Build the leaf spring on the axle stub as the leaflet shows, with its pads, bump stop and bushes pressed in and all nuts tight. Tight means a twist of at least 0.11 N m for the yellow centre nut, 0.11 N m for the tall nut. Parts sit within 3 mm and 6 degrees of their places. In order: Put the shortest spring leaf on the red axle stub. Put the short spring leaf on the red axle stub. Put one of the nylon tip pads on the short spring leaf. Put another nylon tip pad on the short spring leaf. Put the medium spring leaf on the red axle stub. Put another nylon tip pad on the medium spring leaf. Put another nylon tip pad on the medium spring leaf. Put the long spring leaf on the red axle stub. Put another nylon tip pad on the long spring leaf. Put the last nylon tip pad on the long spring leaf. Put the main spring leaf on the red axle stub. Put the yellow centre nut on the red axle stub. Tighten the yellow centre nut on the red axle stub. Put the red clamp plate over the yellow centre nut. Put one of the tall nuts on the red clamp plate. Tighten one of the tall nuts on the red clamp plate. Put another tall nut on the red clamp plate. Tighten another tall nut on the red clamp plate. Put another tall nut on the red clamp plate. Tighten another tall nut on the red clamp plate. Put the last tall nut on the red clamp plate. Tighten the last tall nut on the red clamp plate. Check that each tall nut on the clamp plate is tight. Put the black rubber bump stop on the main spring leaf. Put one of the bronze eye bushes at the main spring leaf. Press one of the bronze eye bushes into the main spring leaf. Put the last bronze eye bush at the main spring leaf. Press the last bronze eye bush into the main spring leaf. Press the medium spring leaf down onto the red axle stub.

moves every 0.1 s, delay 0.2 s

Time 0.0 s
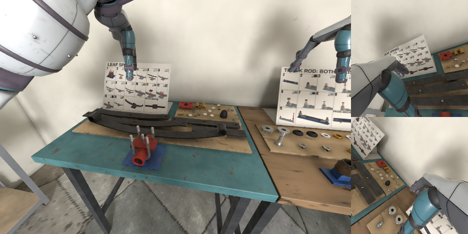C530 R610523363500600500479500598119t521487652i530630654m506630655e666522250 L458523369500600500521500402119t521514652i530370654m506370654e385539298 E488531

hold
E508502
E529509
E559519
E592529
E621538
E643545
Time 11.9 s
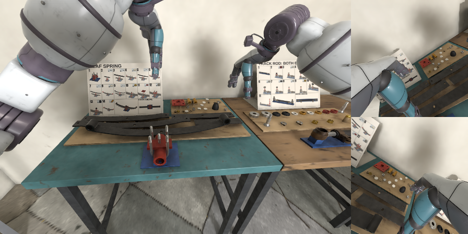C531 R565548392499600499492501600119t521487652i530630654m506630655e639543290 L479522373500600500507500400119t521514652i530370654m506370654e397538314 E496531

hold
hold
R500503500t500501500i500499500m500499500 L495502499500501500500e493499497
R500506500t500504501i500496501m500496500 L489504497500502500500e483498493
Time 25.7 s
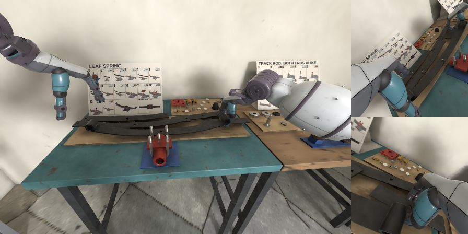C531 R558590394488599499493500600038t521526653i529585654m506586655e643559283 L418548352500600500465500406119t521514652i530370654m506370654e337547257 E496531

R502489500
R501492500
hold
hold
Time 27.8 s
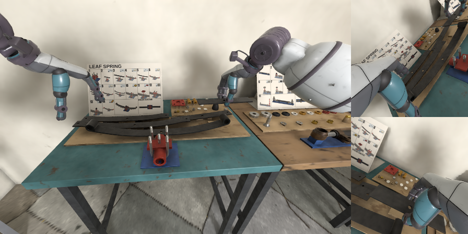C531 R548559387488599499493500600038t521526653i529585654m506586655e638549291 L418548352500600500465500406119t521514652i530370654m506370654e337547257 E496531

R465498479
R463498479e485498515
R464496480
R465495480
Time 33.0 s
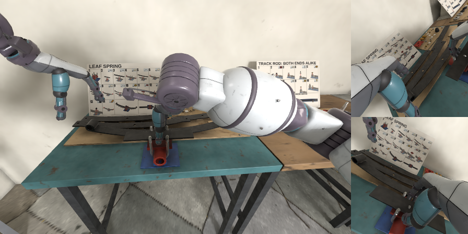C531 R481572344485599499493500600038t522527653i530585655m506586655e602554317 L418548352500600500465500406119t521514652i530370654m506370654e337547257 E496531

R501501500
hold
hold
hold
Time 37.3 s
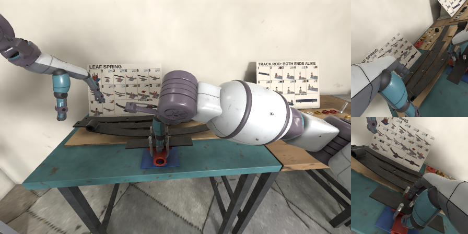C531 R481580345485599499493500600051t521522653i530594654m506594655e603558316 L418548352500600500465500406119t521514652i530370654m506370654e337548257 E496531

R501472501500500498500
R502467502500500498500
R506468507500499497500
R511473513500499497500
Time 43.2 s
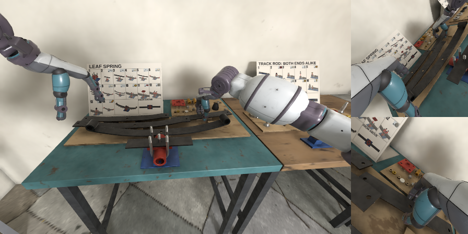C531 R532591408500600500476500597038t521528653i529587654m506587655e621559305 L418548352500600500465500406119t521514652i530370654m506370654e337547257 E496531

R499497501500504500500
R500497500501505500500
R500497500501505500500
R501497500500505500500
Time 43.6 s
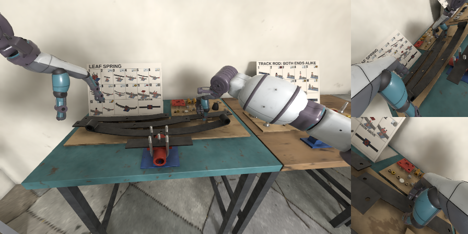C531 R532591408500600500479500598038t521528653i529587654m505587655e620558305 L418548352500600500465500406119t521514652i530370654m506370654e337547257 E496531

R501497500500505500500
R501497500500505500500
R500496500500504500500
R500494500500504500500
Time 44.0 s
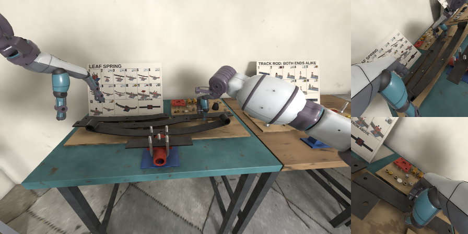C531 R532591408500600500486500599038t522528653i529587654m505587655e620559305 L418548352500600500465500406119t521514652i530370654m506370654e337547257 E496531

R501492499500503500500
R501488499
R500484499e500490502
R500480500
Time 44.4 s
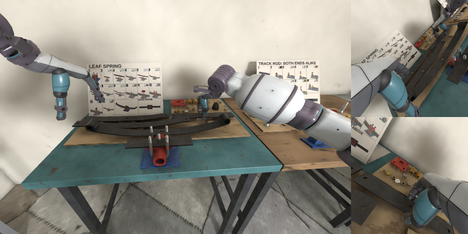C531 R533590408500600500492500600038t522528653i529587654m505587655e619558306 L418548352500600500465500406119t521514652i530370654m506370654e337547257 E496531

R501481500
R501486499
R501491499
hold
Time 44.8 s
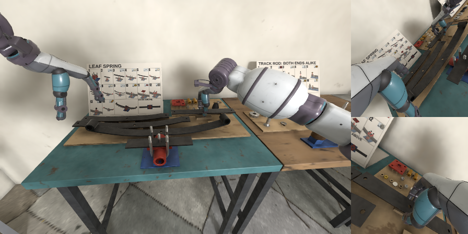C531 R533583408500600500492500600038t522528653i529587654m505587655e619555307 L418548352500600500465500406119t521514652i530370654m506370654e337547257 E496531

R500496500
hold
hold
hold
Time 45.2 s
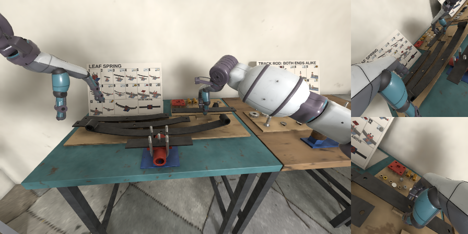C531 R533581408500600500492500600038t522528653i529587654m505587655e619554307 L418548352500600500465500406119t521514652i530370654m506370654e337547257 E496531

R500493499
R500488498t501531491
R500482497
R500479497
R500473497
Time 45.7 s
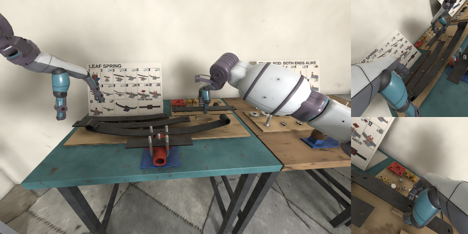C531 R533579408500600500492500600038t521528653i529587654m505587655e619553307 L418548352500600500465500406119t521514652i530370654m506370654e337547257 E496531

R500468495e499484502
R499466492
R496469489500501499500
R489477484
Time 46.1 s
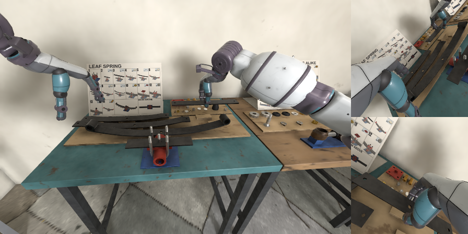C531 R533569406500600500492500600038t521528653i529587654m505587655e619550307 L418548352500600500465500406119t521514652i530370654m506370654e337548257 E496531

R482486479500500500500
R478493474
R477496470e499497501
R476497469
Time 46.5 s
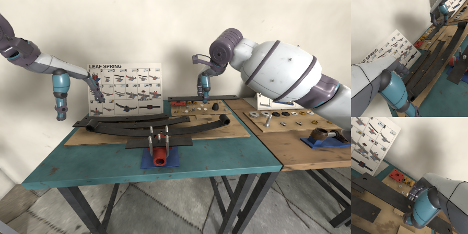C531 R528561399500600500493500600038t521528653i529587654m505587655e618546308 L418548352500600500465500406119t521514652i530370654m506370654e337547257 E496531

R476496469
R476496470
R476497471
R475497471e491496506
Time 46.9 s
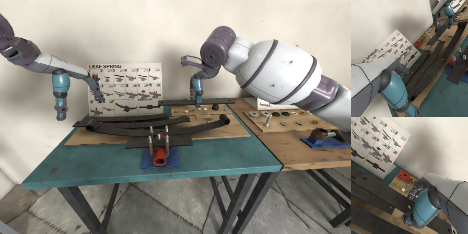C531 R518561386500600501493499600038t521528653i529587654m505587655e617546309 L418548352500600500465500406119t521514652i530370654m506370654e337547257 E496531

R474497471
R475496472
R475497473
R475497472
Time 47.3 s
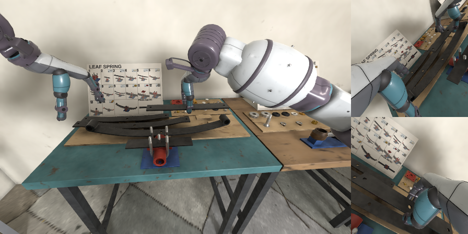C531 R507561374500600501493499600038t521528653i529587654m505587655e613545312 L418548352500600500465500406119t521514652i530370654m506370654e337548257 E496531

R475497471e485495509
R475497471
R476497471e483493509
R475499471e485483508
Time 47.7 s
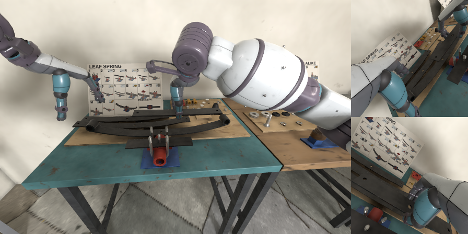C531 R497560363500600501493499600038t521528653i529587654m505587655e607545315 L418548352500600500465500406119t521514652i530370654m506370654e337547257 E496531

R475500472e485477508
R475501474e486473507
R478503477e486478506
R484504483
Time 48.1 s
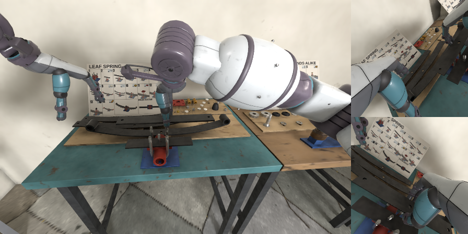C531 R486561351500600500493500600038t520528653i529587654m505587655e601538319 L418548352500600500465500406119t521514652i530370654m506370654e337547257 E496531

R491507489t503531491i501480495
R496508495
R499508498
hold
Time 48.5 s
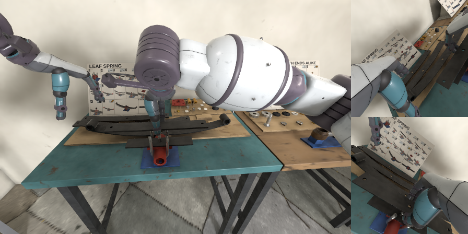C531 R480564344500600500493500600038t521528653i530587655m506587655e596533321 L418547352500600500465500406119t521514652i530370654m506370654e337547257 E496531

hold
hold
hold
R502499500
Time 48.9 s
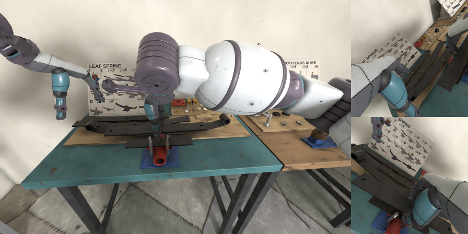C531 R480566344500600500492500600038t521528653i531586655m506587655e595535321 L418548352500600500465500406119t521514652i530370654m506370654e337547257 E496531

R503499499
R503500499500501501500
R502501499t504531491
R501502499
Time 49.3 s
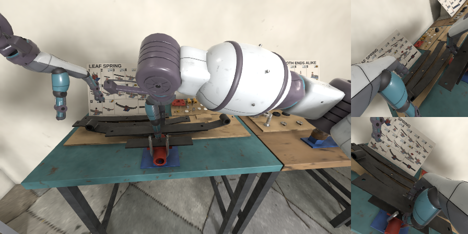C531 R481566344500600500493500600038t521528653i531586655m506587655e596535321 L418548352500600500465500406119t521514652i530370654m506370654e337547257 E496531

R500502499e501499499
R500503500
R500503501
R501503500
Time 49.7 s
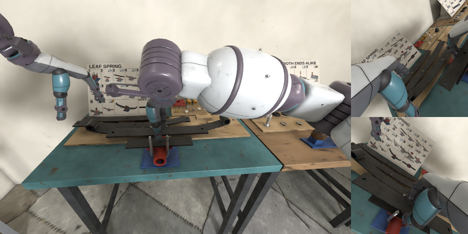C531 R481568344499600500493500600038t521528653i531586655m506587655e597537321 L418548352500600500465500406119t521514652i530370654m506370654e337548257 E496531

R501500500
hold
hold
hold
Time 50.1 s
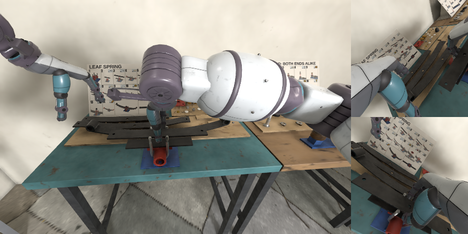C531 R481570344499600500493500600038t521528653i531586655m506587655e597538320 L418549352500600500465500406119t521514652i530370654m506370654e337548257 E496531

hold
R500499499
hold
R500500498
R500501499
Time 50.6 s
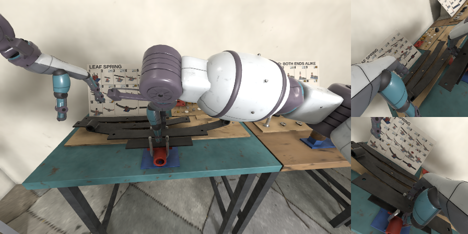C531 R481570344499600500493500600038t521528653i531586655m506587655e597538320 L418549352500600500465500406119t521514652i530370654m506370654e337548257 E496531

R500502499
R501502500
R501501500
R501501500
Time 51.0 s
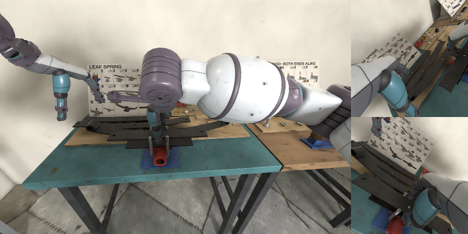C531 R481572344499600500493500600038t521528653i531586655m506587655e597539321 L418549352500600500465500406119t521514652i530370654m506370654e337548257 E496531

R500501500
R501501500
hold
hold
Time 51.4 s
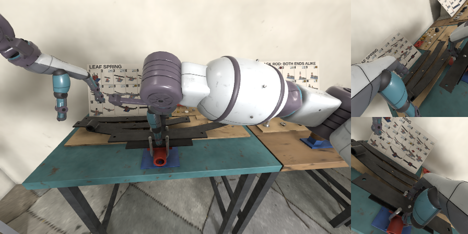C531 R481573344499600500493500600038t521528653i531586655m506587655e597540320 L418549352500600500465500406119t521514652i530370654m506370654e337548257 E496531

hold
R500499500t504531491
R500501500
R500504500
R500506500
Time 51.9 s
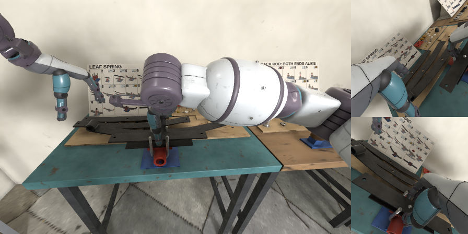C531 R481574344499600500493500600038t522528653i531586655m506587655e598540320 L418549352500600500465500406119t521514652i530370654m506370654e337548257 E496531

R500506499e501501500
R500505499
R500505498
R500506498
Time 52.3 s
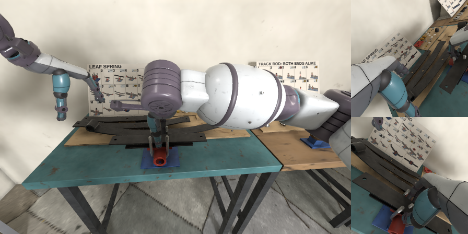C531 R481577344499600500493500600038t522528653i531587655m506587655e598541320 L418548352500600500465500406119t521514652i530370654m506370654e337547257 E496531

hold
R501501499
hold
hold
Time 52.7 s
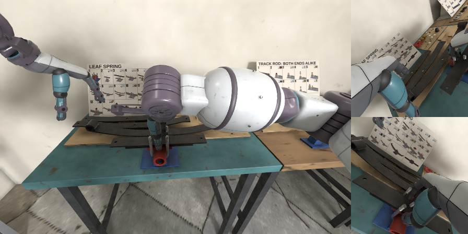C531 R481579344499600500493500600038t522528653i531587655m506587654e598543320 L418548352500600500465500406119t521514652i530370654m506370654e337547257 E496531

hold
R500499499
R500501499t502523494i499485496m500492498
Rt501508499i500495499m500497499
Rt500499500i500501500m500501500
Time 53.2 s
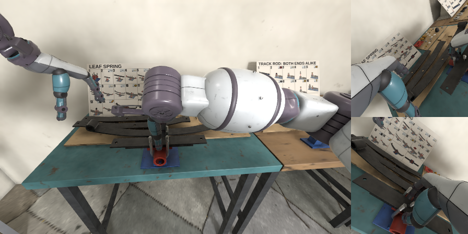C531 R481579344499600500493500600038t522528653i531586655m506587654e598543320 L418548352500600500465500406119t521514652i530370654m506370654e337547257 E496531

hold
Rt500499500i500501500
Rt500499500m500501500
Rt500497500i500502500m500502500
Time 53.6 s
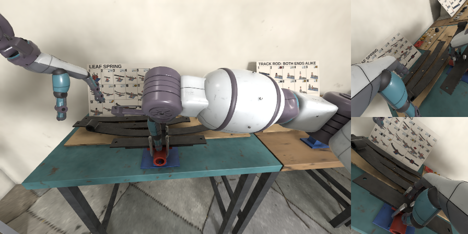C531 R481579344499600500493500600042t522526653i531589655m506589655e598543320 L418548352500600500465500406119t521514652i530370654m506370654e337547257 E496531

Rt500494500i500506500m500506500
Rt499496500i499507500m500507500
Ri499504500
Ri499500500m500502500
Rm500498500
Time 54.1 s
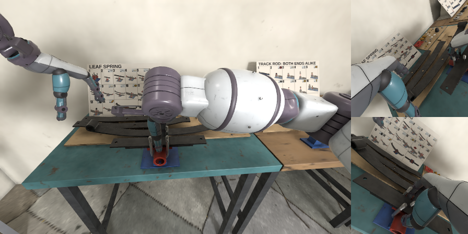C531 R481579344499600500493500600052t522522653i531594655m506595655e598543320 L418548352500600500465500406119t521514652i530370654m506370654e337547257 E496531

hold
hold
R500495501
R499490501
R499484501
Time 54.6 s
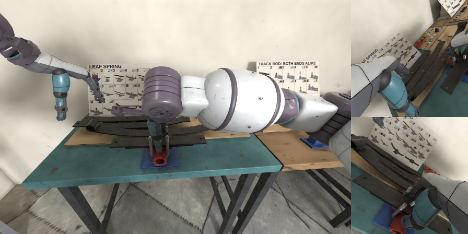C531 R481579344499600500493500600052t521521653i530594655m506595655e598543320 L418548352500600500465500406119t521514652i530370654m506370654e337547257 E496531

R500480501e498486501
R501476502
R502473502
R501474501
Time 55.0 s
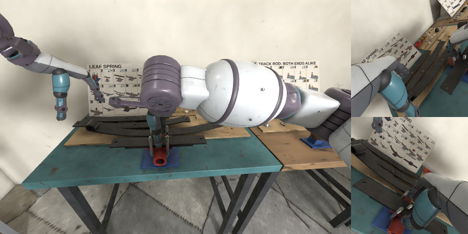C531 R481573344499600500493500600052t521521653i530594655m506594655e597539321 L418548352500600500465500406119t521514652i530370654m506370654e337547257 E496531

R500478500
R500482499
R500487499e499490500
R500493500
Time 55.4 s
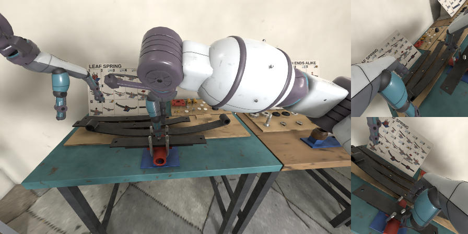C531 R481562345499600500493500600052t521521653i530594655m506594655e597534321 L418548352500600500465500406119t521514652i530370654m506370654e337547257 E496531

R500497500
hold
hold
hold
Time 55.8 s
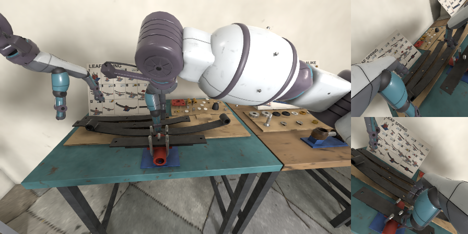C531 R481558344499600500493500600052t521521653i530594655m506594655e596531321 L418547352500600500465500406119t521514652i530370654m506370654e337547257 E496531

Rt500497501i499505501m500495497
Rt500486502i497517502m500478485
Rt500477501i494524500m501463462
Rt500474499i493528497m502468450
Rt500478497i495519496m502483460
Rm501496480
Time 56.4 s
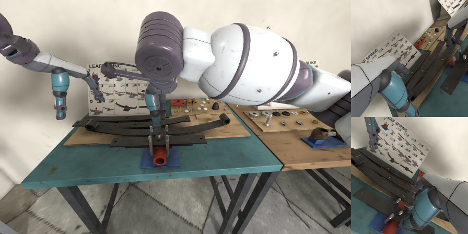C531 R481558344499600500493500600062t521508655i527611657m506571637e596531321 L418547352500600500465500406119t521514652i530370654m506370654e337547257 E496531

Rm501498492
Rm500500494
R500500501t500505501i500498500
R503500505t500509501i500495501
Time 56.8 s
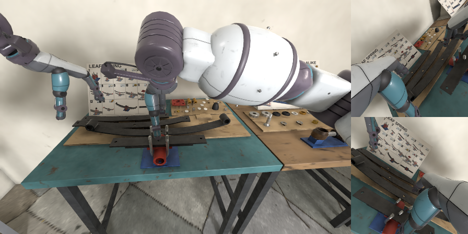C531 R481559344499600500493500600084t521487652i522630653m508554597e596531321 L418547352500600500465500406119t521514652i530370654m506370654e337547257 E496531

R506500511t500512501i500493502
R508500517t500511500i500491501
R511500522t500511500i500490501
R514501527t500511500i500489500
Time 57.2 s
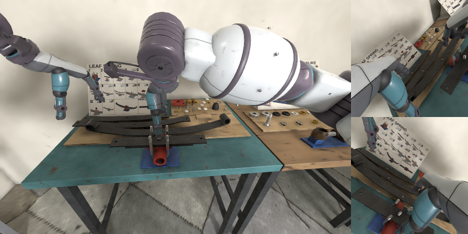C531 R482559346499600500493500600073t522495653i522625654m508554593e597531320 L418547352500600500465500406119t521514652i530370654m506370654e337547257 E496531

R518501531t500510500i500490500e514501493
R522501536t500510495i499489500
R525500541t501511487i499489494
R525501545500499500500t502510484i501489488e513503493
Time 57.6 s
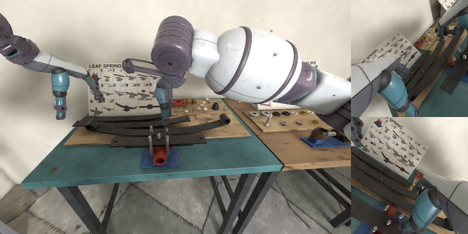C531 R488559357499600500493500600053t522509653i522611655m508554593e602533318 L418547352500600500465500406119t521514652i530370654m506370654e337547257 E496531

R524502546t502506486i503491483
R523504544501500499500t501506491i503492486
R523506541t500508496i502492492
R523507540i501496497e507504496
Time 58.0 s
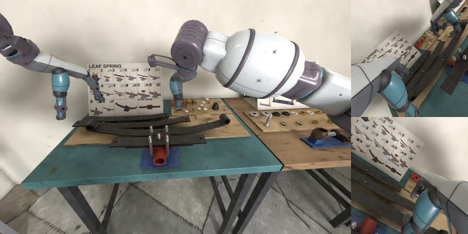C531 R498559376500600499492501600032t524522637i523595643m508554593e607534315 L418548352500600500465500406119t521514652i530370654m506370654e337547257 E496531

R523508539t500501500i500497500
R524509541i500496500
R525510543t500499500
R525511543t500502500i500499500e501505500
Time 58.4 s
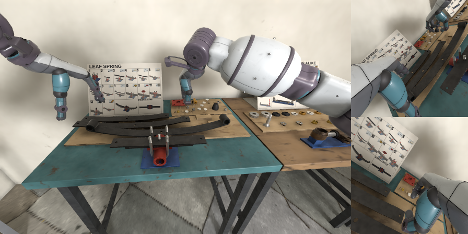C531 R508562393501600499493501600021t524529633i525589635m508554593e609537314 L418548352500600500465500406119t521514652i530370654m506370654e337547257 E496531

R523512542t500504499i500498499m500500499
R523511542t500501500i500499500m501500500
R523510542m501500500e494503503
R523511540t500503499i500496499m500500498
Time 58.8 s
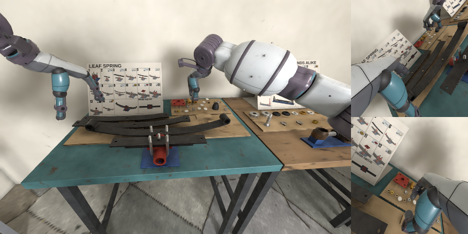C531 R519566411501600499493501600020t524529633i525585635m508554593e609538315 L418547352500600500465500406119t521514652i530370654m506370654e337547257 E496531

R521512538t500501500i500501500m499500500
R517514531t500501500
R512517523
R507521513m500500501
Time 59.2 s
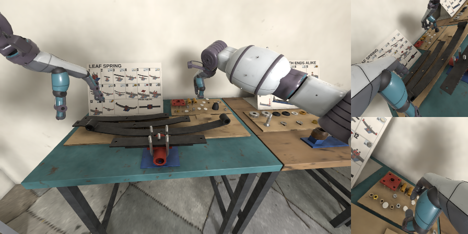C531 R529571428500600499493501600016t524532633i526583634m509554591e605540317 L418547352500600500465500406119t521514652i530370654m506370654e337547257 E496531

R502522506e501508499
R500521501
R500519500
R500516500
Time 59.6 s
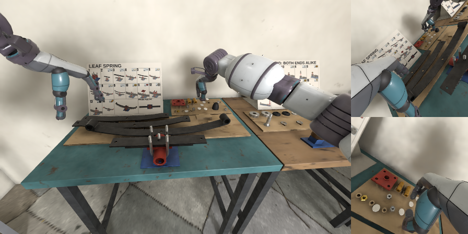C531 R532579434500600499493501600018t524531633i525585635m508554593e603544318 L418547352500600500465500406119t521514652i530370654m506370654e337547257 E496531

R500511501
hold
hold
hold
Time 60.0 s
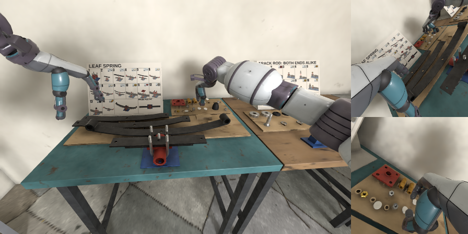C531 R532586435500600500493500600018t524531633i525585635m508554593e604547317 L418547352500600500465500406119t521514652i530370654m506370654e337547257 E496531

R500502500t500503500i500497500
R501505500t500505500i500495500
R501507500
R501507500i500495500
